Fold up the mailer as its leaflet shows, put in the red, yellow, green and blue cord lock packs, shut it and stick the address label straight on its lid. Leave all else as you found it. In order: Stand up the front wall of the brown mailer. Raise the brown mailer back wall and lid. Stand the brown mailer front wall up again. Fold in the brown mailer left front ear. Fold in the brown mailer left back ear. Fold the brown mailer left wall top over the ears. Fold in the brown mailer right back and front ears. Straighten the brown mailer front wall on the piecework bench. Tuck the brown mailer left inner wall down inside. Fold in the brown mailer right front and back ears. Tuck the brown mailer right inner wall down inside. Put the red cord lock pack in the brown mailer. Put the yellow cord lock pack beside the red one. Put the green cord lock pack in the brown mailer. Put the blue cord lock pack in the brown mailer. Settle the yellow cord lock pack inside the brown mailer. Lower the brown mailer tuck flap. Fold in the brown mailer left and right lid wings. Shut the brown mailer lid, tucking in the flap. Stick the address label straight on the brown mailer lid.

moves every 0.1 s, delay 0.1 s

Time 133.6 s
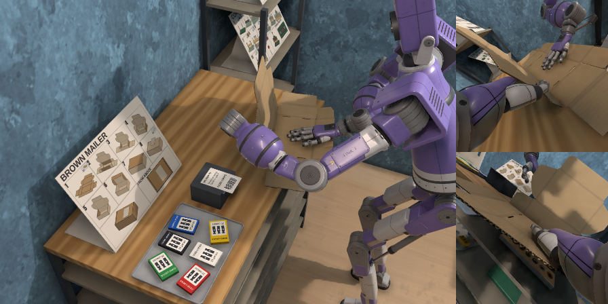C543 R583822600466594503407466510030t555604574i527643597m504653602r482644598e657776664 L520792567500600500464500407059t569428588i527360601m504348604r482355597e564758502

Ri501503494 L496500493
Ri501503493r500497503 L492500487
Ri501503494 L491500484
Ri500500499 L492500482500499501500
Ri499498503 L494498479
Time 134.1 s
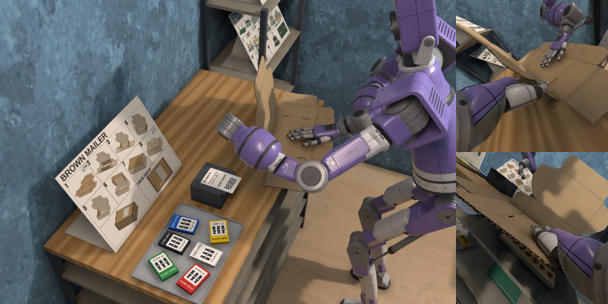C543 R583823600466594503406466510032t555604574i528646592m504654601r482645597e657776664 L517791562500600500464500407059t569427588i527360601m504348604r482355597e564757500

Ri499498504m502479518 L495496476500499500500
R502507500i499497504 L496497474500498499500
R502503500 L496497472499497500500
R502499500 L500496474500497500500
R502496500 L505496477501497499500
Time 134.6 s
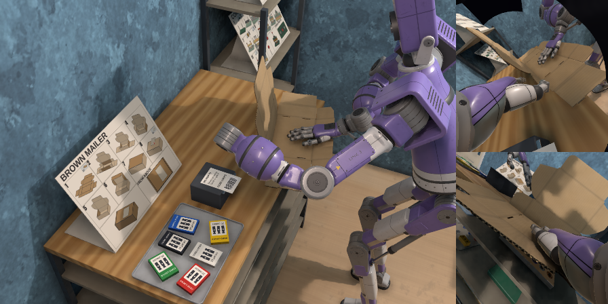C543 R583821600468595503406468510029t555604574i527643597m504652604r482643599e656775664 L515789547499600500468500405059t570428588i527359601m504348604r482355597e566755492

R503495500m502483514r500501500 L513499480502496499500
R503494500m501484512r500502497 L521501482504494499500
R502492500m500487509 L528503484505493499500
R501491500r500502497 L532504487505493499500
R500491500r500503497 L534504487506493498500e534491462
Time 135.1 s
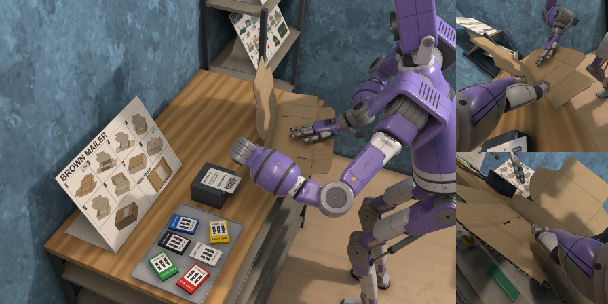C543 R584817600471596502405471510022t555604574i526643597m506639615r482642601e655774665 L526789537500600507478507403059t569428588i527359601m504348604r482355597e576755477

R500491500500500498500m499497503 L535505487506493498500
R499490500500500497500m499509494r500503496 L534506489506493498500
R498490501500500497500m499514489r500502497e491494503 L536507491506493498500
R498492502499500496500m499514488r500500499 L538509494506494499500e541503482
R498493504499499495500m499509491r500499501 L540511497506495499500
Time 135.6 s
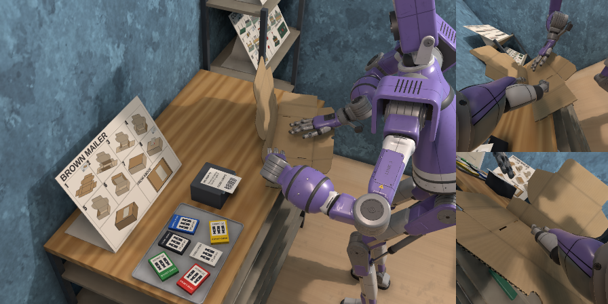C543 R583812601475597502404475510026t555604574i526643597m505645610r482646596e652772666 L545792532500598518491518402059t569427588i527359601m504348604r482355597e596749459

R499493505500499494500m500506494 L541512499505495499500
R498494505500499494500 L540512501505495499500
R498495505500499493500 L540513503506496499500
R498495505500499493500 L539513504506496500500
R498494505499500493500 L541513504506495500500
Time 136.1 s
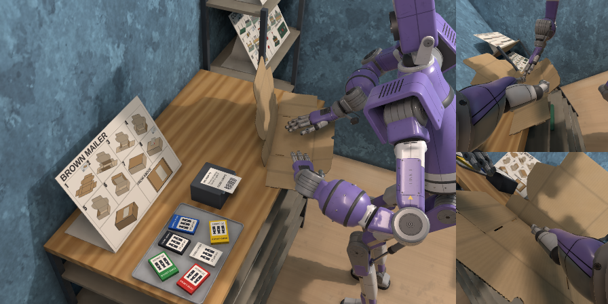C543 R583809603486599501401486508030t555604574i526643597m504654602r482645597e649769668 L565797533499596528500528404059t570428588i527359601m504348604r482355597e623758456

R498493505500499493500 L542512503506495499500
R498493505500499493500 L542512503506496500500
R498494505500499493500 L542513503506496500500
R498494505500499493500 L540514505505496499500
R498495505499499493500 L537514507505495499500
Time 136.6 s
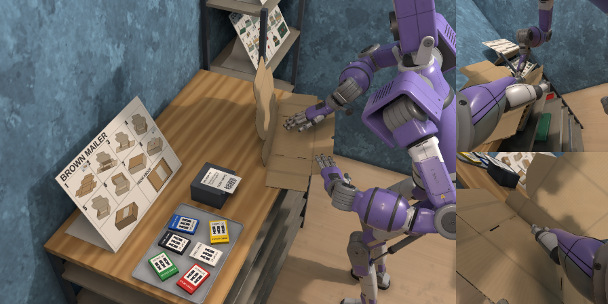C543 R582805606501600501400501506030t555604574i526643597m504654602r482645598e644765670 L590805535495592539509540409059t569428588i527359601m504348604r482355597e654760463

R497495505499499493500 L532514510504495500500
R498495505500499493500 L528515513503496500500
R498494505500500493500 L524515515502496500500
R498495505500499493500 L522515517501496500500
R497494505499499493500e492490503 L521515517501496500500
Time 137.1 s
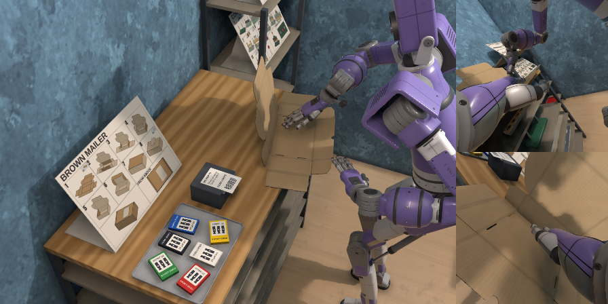C543 R582802609514599500401514505030t555604574i526643597m504654602r482645598e640761671 L606813543491589544517545413059t569427588i527359601m504348604r482355597e674757474

R498494506499499493500 L521516517501496500500e515494511
R498494506500499493500 L518515517501496500500e507493503
R498495505500499493500 L514514515501497500500e502496499
R497495504500499493500 L509514513501498500500e497501497
R497495505500500493500 L505514512
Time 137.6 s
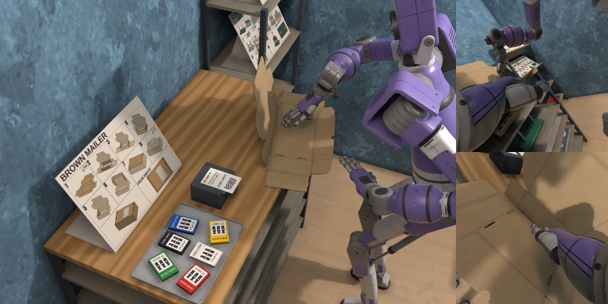C543 R581799611527596500404527502030t555604574i526643597m505654602r482645598e636756672 L615821552487588545523547415059t570428588i527359601m504348604r482355597e681755479

R497494505500499493500 L501513511500499500500
R498495504499499493500 L498513509
R498495505499499493500 L497512510
R498496505500499494500 L497511510
R499497503500500496500 L498506506
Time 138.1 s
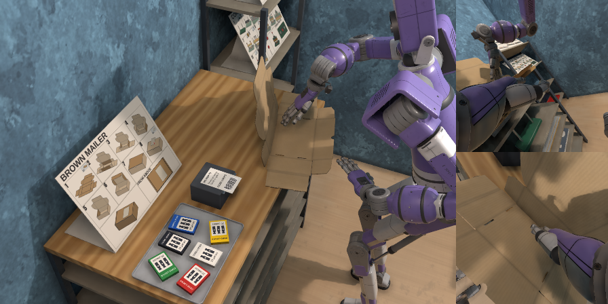C543 R580796614539592499408539501030t555604574i526643597m505654602r482645598e632753672 L615828557487588545524547415059t569428588i527359601m504348604r482355597e679760482

hold
R500500500 L500500500
hold
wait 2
L501500499
hold
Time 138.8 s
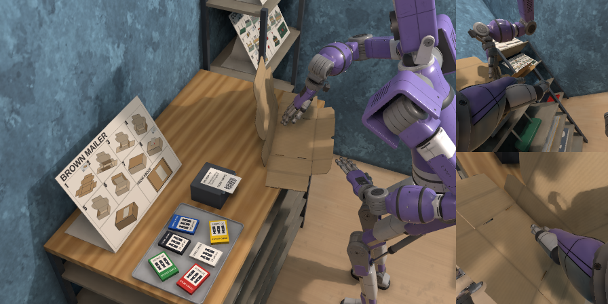C543 R580795615542591499409542501030t555604574i526643597m505654602r482645598e631753671 L615829559487588545524547415059t570428588i527359601m504348604r482355597e678762483

hold
hold
R500504500500500502500
R500508500500500503500
R500510500500500503500
R499510500500500503500
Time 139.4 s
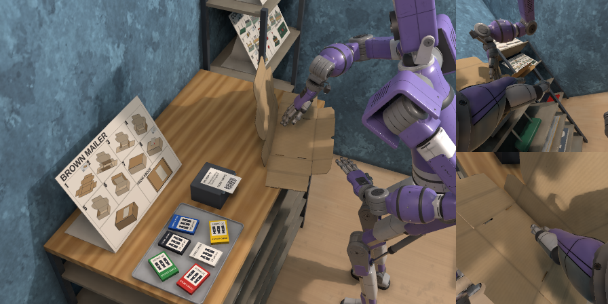C543 R580797615540592499408540501030t555604574i526643597m505654602r482645598e632754672 L615829558487588545524547415059t569428588i527359601m504348604r482355597e678762483

R499511499500500503500
R499510499500500503500
R500507500
R500505500
R499504500
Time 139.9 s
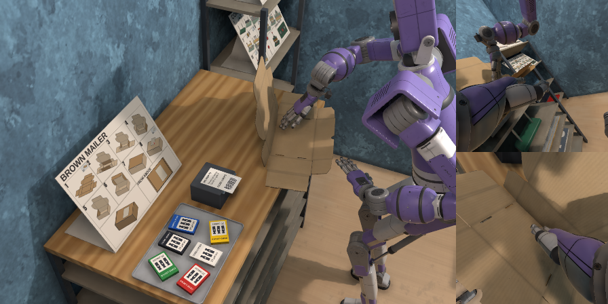C543 R580802614536593499407536501030t555604574i526643597m505654602r482645598e635756672 L615829558487588545524547415059t569427588i527359601m504348604r482355597e678762483

R500504500
R500504500
R500503500
R500504499
R500504499
